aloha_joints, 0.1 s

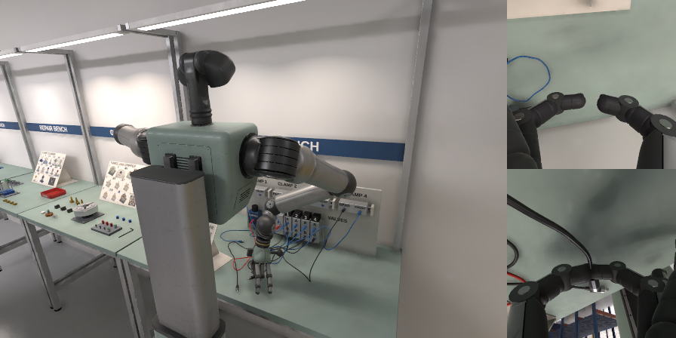R joints 63 24 -118 115 -56 -24 -56, 218 -57 24, -23 13 -96, -65 -76 6, 0, tips 0 -8 127, 23 93 137, 0 4 129, -23 80 144. L joints 99 74 -116 108 -69 -4 13, 454 429 198, 7 -2 -100, 34 94 0, 11, tips 0 15 128, 23 -103 129, 0 -14 130, -23 -103 129. Torso joints 923. Base. Camera -587 -534 793, 83 47 -31, 48 -87 -5
[1.729, 1.293, -2.021, 1.887, -1.204, -0.072, 0.230, 0.09, 0.000, 0.015, 0.128, 0.023, -0.103, 0.129, 0.000, -0.014, 0.130, -0.023, -0.103, 0.129, 1.107, 0.423, -2.053, 2.004, -0.979, -0.415, -0.969, 0.00, 0.000, -0.008, 0.127, 0.023, 0.093, 0.137, 0.000, 0.004, 0.129, -0.023, 0.080, 0.144, 0.923, 0.000, 0.000, 0.000]

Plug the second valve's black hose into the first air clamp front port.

[1.729, 1.293, -2.021, 1.886, -1.203, -0.072, 0.230, 0.09, 0.000, 0.015, 0.128, 0.023, -0.103, 0.129, 0.000, -0.013, 0.130, -0.023, -0.102, 0.129, 1.151, 0.430, -2.013, 2.037, -1.011, -0.380, -0.815, 0.00, 0.000, -0.004, 0.126, 0.023, 0.086, 0.141, 0.000, -0.003, 0.126, -0.023, 0.078, 0.145, 0.923, 0.000, 0.000, 0.000]
